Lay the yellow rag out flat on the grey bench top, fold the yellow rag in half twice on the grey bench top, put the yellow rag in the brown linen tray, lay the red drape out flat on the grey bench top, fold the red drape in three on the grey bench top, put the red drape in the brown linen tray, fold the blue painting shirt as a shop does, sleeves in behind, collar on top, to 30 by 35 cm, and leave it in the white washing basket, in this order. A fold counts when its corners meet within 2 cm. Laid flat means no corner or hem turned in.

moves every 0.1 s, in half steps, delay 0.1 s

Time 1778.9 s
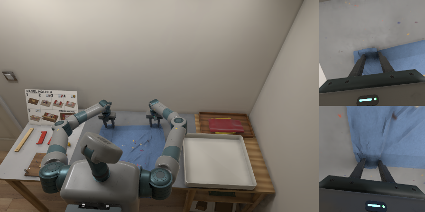C544 R495833530501600505400500504045e533743454 L402833527500600506600500496049e350754456

R491506498501500501497 L510506498500502500497
hold
hold
hold
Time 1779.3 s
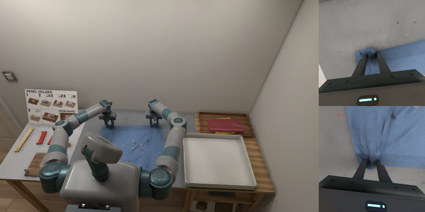C544 R494833530501600506400500504037e533743454 L403833527499600506600501495037e351754457

hold
hold
R499506499500500500504 L503506497500500497504
hold
hold
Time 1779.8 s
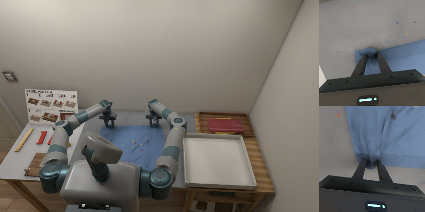C544 R494833530501600505400501504041e532743454 L404833527500600506600500495041e351754457

R500506497500500500497 L500506497500498500497
hold
hold
hold
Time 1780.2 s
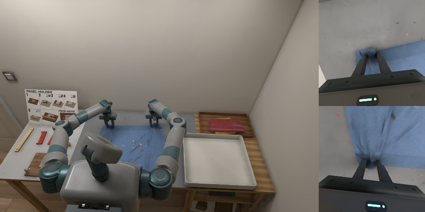C544 R494833530501600505400501504039e532743454 L403833527499600506600501496038e351754457

R497506497500500503490 L504506498500500497490
R494506497500500503490 L508506497500500497490
R491506498500500503495 L511506497499500499495
R491506498500500500500 L508506497500500500500
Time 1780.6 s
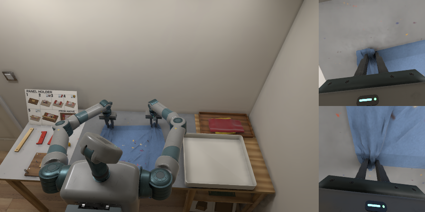C544 R493833530501600505400500504024e532743454 L404833527500600506600500496024e352755457

L506506497
hold
hold
R497506497501500501490 L503506497500500497490
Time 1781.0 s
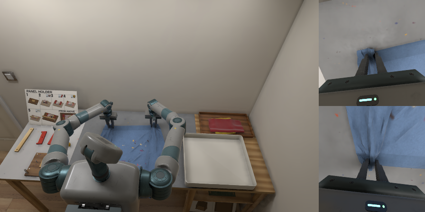C544 R493833530501600505400501504024e531743454 L405833527499600506600501496024e352754457

R494506497501500501490 L508506497500500497490
R491506498500500503495 L511506497500500500495
R491506498499500501500 L511506497500500500500
hold
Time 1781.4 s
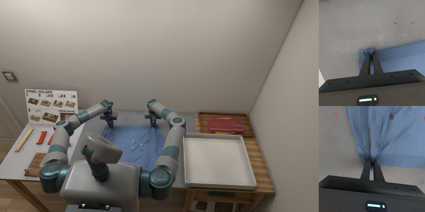C544 R492833530501600506400501504011e531743454 L405833527500600506600501496011e352755457

hold
hold
R497506497501500501494 L503506497500500497495
R497506497501500501494 L503506497500500497495
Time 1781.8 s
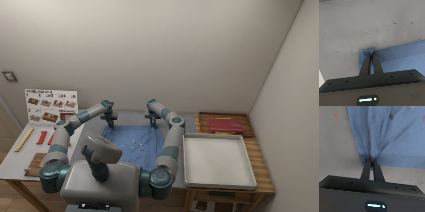C544 R491833530501600505400501504007e530743455 L406833527500600506600501496007e353755457

hold
L501506499500500500500
hold
hold
hold
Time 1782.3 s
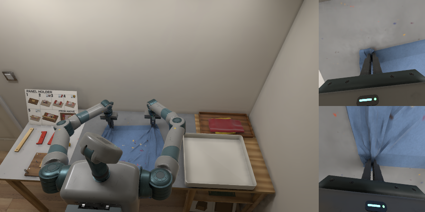C544 R491833530501600505400501504007e531743455 L406833527500600506600500496007e353755457

hold
R499500499501500501500 L503500500501500499500
R500492503504500501500 L504492504504500498500
R501484511510500501500 L504482514510500498500
R501476520514500499500 L504474525515500498500
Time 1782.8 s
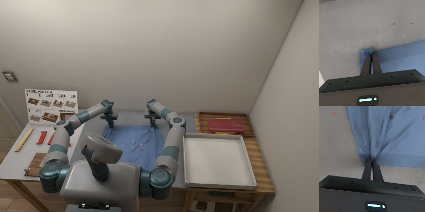C544 R491832531500600507400500504007e532742454 L406832528500600507600500496007e353754457

R503476527518500501500 L503474535521500498500
R503482532521500500500 L502478542523500499500
R503488535521500500500 L504486547523500499500
R499492537521500500500 L505492551521500500500
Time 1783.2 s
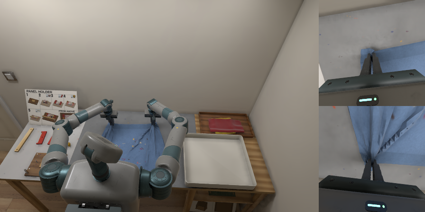C544 R492829535501599516400500504007e534741454 L407829533501599517600500496007e351753457

R500494538521500500500 L505496551520500499500
R502494537520500499500 L502498548520500499500
R501496528517500499500 L499500540517500499500
R501496520 L500500530
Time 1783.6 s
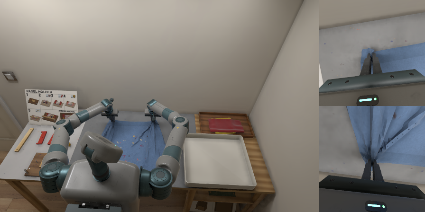C544 R492829542501596528400500504007e535741454 L407829542501596528600500496007e353754457

L501500517508500500500
R502498504503500500500
R500498500503500500500
hold
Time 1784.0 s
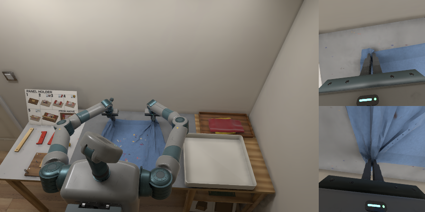C544 R492829544501595530400500504007e535741454 L407829545502595531600500496007e353754457

hold
hold
hold
hold
hold
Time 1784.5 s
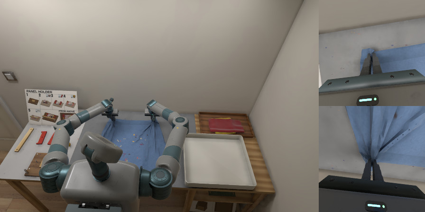C544 R492829544501595531400500504007e535741454 L407829545502595531600500496007e353754457

hold
L500496500
R502498504 L500496506
R502498510503500500500 L501496514503500500500
R501500523508500500500 L500498527507500501500
R501500531511500499500 L500498538511500499500
R503500538514500499500 L498500544513500501500
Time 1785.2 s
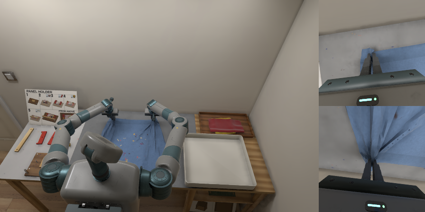C544 R492829547501594533400500504007e534742454 L407829548502594533600500496007e355754458

R503500541514500499500 L498502547514500499500
R503500541514500499500 L498502547514500499500
R503500541514500499500 L499500548514500499500
R502502540514500499500 L499498548514500499500
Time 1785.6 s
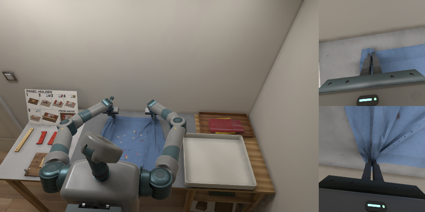C544 R493829553502592540400500504007e531743454 L407830555502592540600500495007e359754459

R500504538514500499500 L498496544513500501500
R500504530511500499500 L500498535513500501500
R500502521508500500500 L500498524
L499500513
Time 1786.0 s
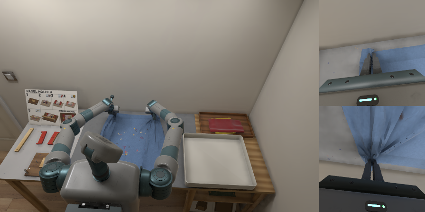C544 R493830560502589546400500504007e527745455 L407830563502589545600500495007e362755460

hold
L500498500
hold
hold
R503504494500502500539 L497504497500500500539
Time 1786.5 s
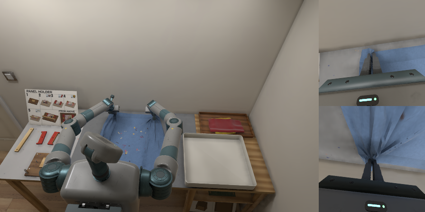C544 R493830561502588547400500504007e527745455 L407830564502588547600500495007e363755460

R507508493 L494510495
R512510492 L487510494
R518504492 L483506492501500499500
R518500492 L481500494
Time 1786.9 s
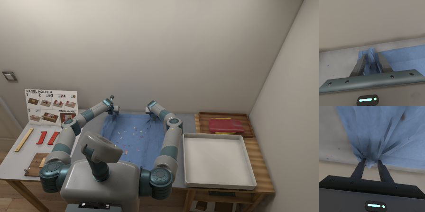C544 R494832560502588547400500505046e528746455 L406831564502588547600500495046e362755459

R518498492 L481498494
hold
hold
hold
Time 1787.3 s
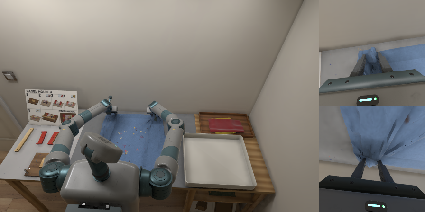C544 R496832560502588547400500505046e529746454 L403831563502588547600500495046e360756459

hold
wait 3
R501486493 L501486493
R502470489500498500500 L502474489
R506446476 L502452480
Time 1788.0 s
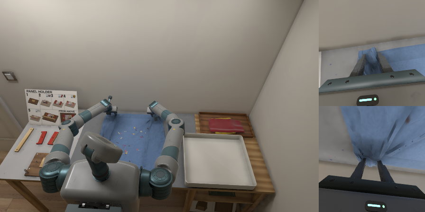C544 R496831560502588547400500505046e530746454 L403831563502588547600500495046e359756458

R508428464 L501436469497500500500
R513418455500498503500 L498426460
R516414453499498504500 L496426456496500499500
R524418449497498506500e568450481 L492428455496500496500
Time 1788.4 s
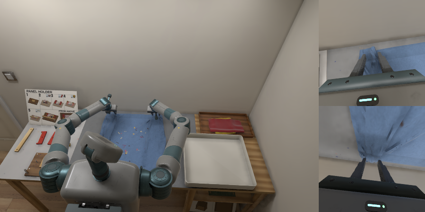C544 R498822555502588547400500504046e539739453 L403823559502588547600500495046e353752458

R531422448495498506500 L488430454494500495500
R538426446493498507500 L482430451493502493500
R543428444491498510500 L478434450491502492500
R548432444492498512500 L475440447490502491500
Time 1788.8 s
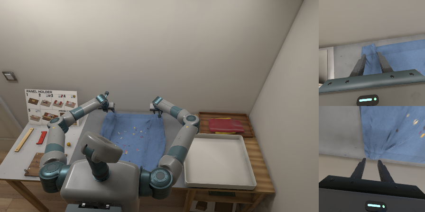C544 R503808546498589545400496503046e555729447 L401810551505590544600497495046e342746455

R554440444491498513500 L473446449490502491500
R558444445491496513500 L472452450490504491500
R561450445489496515500 L471456452491504489500
R564454445489496515500 L466462448490504488500
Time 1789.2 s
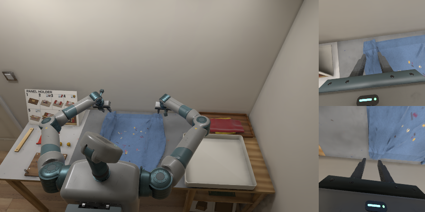C544 R510799539492590542400490502046e565726441 L397803544510591540600492494046e335744453

R565456446489496515500 L465466446490504488500
R567460447489496515500 L465470446488504486500
R567466450489496515500 L466476451488502486500
R556474456491496513500 L470482459488502489500
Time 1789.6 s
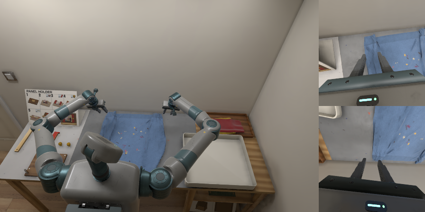C544 R522791529483592536402481501046e578723430 L391796535517593534598484493046e324741447

R539482466492498509500 L475486471
R522490479495498506500 L486490482496502496500
hold
R504496496
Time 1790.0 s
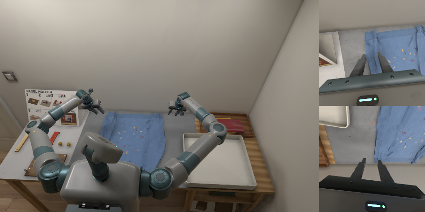C544 R529789524478592532403477500046e582723426 L388794531521593530598480493046e321741444

hold
L499498499
hold
hold
hold
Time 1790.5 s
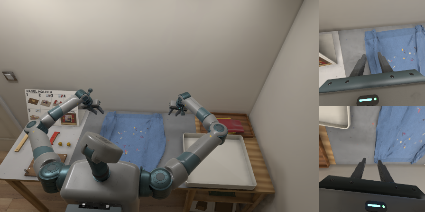C544 R529789524477592531403476500046e582723426 L387794531522593529598480493046e320741444

R497498497 L499498499
hold
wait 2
R497498497503496497503 L500498492501506501503
R496500499503490494500 L502500486502512504500
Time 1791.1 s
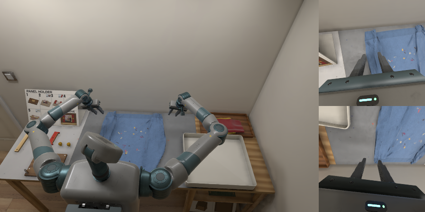C544 R529789524477592532403476500049e582723426 L387794531522593529598480492049e320741444

R494500500505482491495 L503498479503524508495
R492502500506474487500 L504498474502532513500
R492504500509470484500e488494513 L507498471504540514500
R490504502509468484500 L508498467505542515500
